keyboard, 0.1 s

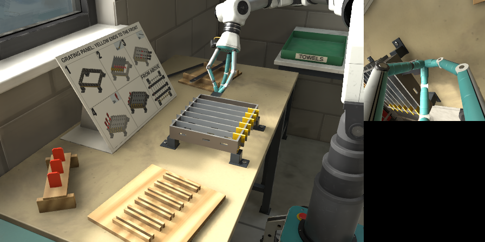R 130 510 1114, -20 86 -46, 97 25 5, 0, tips 0 -4 198, 4 2 200, -4 3 200. Base. Camera 569, 0 49 87, 100 0 0

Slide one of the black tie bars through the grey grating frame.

> a1 s3 z33
